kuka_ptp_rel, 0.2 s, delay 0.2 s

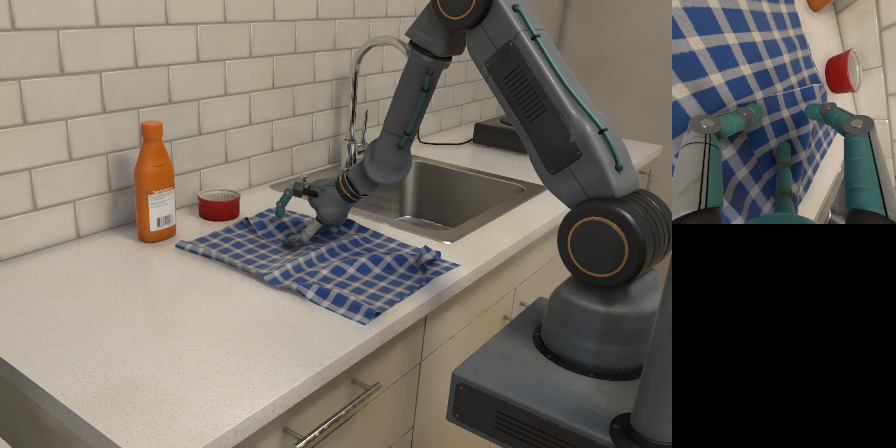R joints 7 37 123 145 34 -117, 649 -17 941, 73 13 -67, 48 -79 37, 56, tips 0 -37 147, 31 18 147, -31 18 147. Torso joints 536. Camera -139 882 1412, 56 -74 -36, -78 -62 5

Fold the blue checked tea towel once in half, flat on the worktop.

PTP_REL {A1 0.13, A2 0.39, A3 -0.03, A4 -0.03, A5 0.39, A6 -0.34}
GRIP(59.5)
